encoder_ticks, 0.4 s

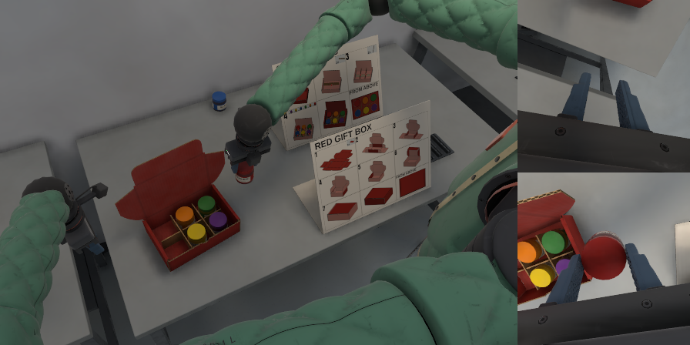R joints 76 26 -104 111 -121 81 -63, 649 13 202, 18 -9 -98, -44 -90 1, 52. L joints 89 58 -116 93 96 -61 -76, 774 424 217, -4 -13 -99, -95 31 0, 32. Torso joints 924. Base. Camera 227 562 1076, 34 -50 -80, -80 -60 4
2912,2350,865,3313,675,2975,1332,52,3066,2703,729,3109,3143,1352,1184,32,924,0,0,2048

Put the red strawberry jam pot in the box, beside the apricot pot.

2910,2250,874,3221,690,2965,1276,42,3067,2703,729,3110,3142,1352,1185,32,924,0,0,2048
